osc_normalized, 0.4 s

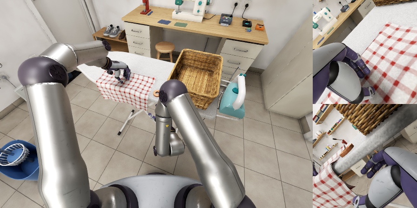R 472 9 811, 60 77 -22, 79 -61 0, 54, tips 17 16 137, 26 87 138, 5 87 137, -15 87 134. L 650 195 897, 3 -2 -100, -75 66 -4, 30, tips 17 -28 136, 25 -74 138, 5 -75 138, -14 -75 134. Camera 44 -1 1436, 61 0 -79, -1 -100 0

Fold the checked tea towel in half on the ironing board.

[0.000, 0.000, 0.000, 0.000, 0.000, 0.000, -0.02, 0.000, 0.000, 0.000, 0.000, 0.000, 0.000, 0.000, 0.000, 0.000, 0.000, 0.000, 0.000, 0.142, -0.058, 0.004, 0.004, -0.001, 0.017, 0.64, 0.000, 0.000, 0.000, 0.000, 0.000, 0.000, 0.000, 0.000, 0.000, 0.000, 0.000, 0.000]
